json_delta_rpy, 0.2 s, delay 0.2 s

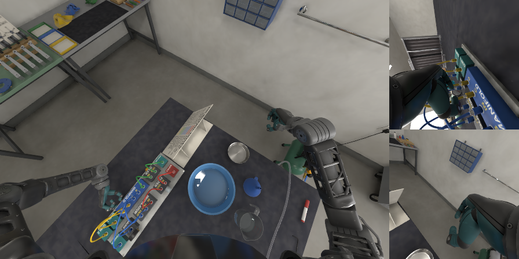R 469 -347 381, 4 16 -99, 97 -24 0, 12, tips 17 28 107, 17 66 107, 7 44 74, -10 41 66. L 91 423 111, -39 -76 -53, 89 -46 0, 10, tips 17 -29 107, 18 -65 108, 6 -43 74, -10 -41 66. Base. Head 0 69. Camera 216 0 947, 36 0 -93, 0 -100 0

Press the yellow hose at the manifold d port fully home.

{"right": {"grip": 0.12}, "left": {"position": {"x": -0.4, "y": -1.3, "z": -0.2}}}
